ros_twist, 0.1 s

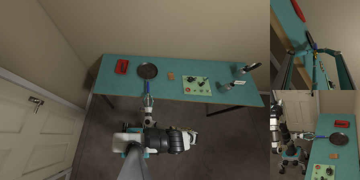R 453 -135 902, 100 -3 0, -2 -80 59, 14, tips 0 -11 199, 10 7 199, -14 7 200. Base. Camera 45 -7 1905, 41 1 -91, 1 -100 0

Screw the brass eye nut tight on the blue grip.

twist: {linear: {x: 0.000, y: 0.000, z: 0.000}, angular: {x: -0.59, y: 0.00, z: 0.00}}
gripper: {position: 0.016}
thumb: {thumb_x: 0.000, thumb_y: -0.018, thumb_z: 0.002}
index: {index_x: 0.000, index_y: 0.000, index_z: 0.000}
middle: {middle_x: -0.017, middle_y: 0.005, middle_z: 0.001}
cmd_vel: {linear: {x: 0.000, y: 0.000}, angular: {z: 0.00}}
